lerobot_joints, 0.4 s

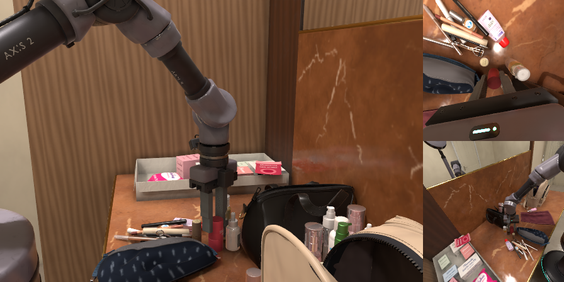R joints -29 50 89 -12 48 70, 487 253 62, 0 0 -100, 81 59 0, 33. Torso joints 120. Camera 325 -524 443, 19 95 -23, 98 -20 0
{"j1.pos": -28.9, "j2.pos": 49.8, "j3.pos": 88.7, "j4.pos": -12.3, "j5.pos": 48.2, "j6.pos": 69.9, "grip.pos": 30, "t1.pos": 120.3}

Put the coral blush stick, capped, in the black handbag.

{"j1.pos": -28.8, "j2.pos": 48.1, "j3.pos": 88.8, "j4.pos": -12.7, "j5.pos": 50.1, "j6.pos": 69.3, "grip.pos": 21, "t1.pos": 120.2}
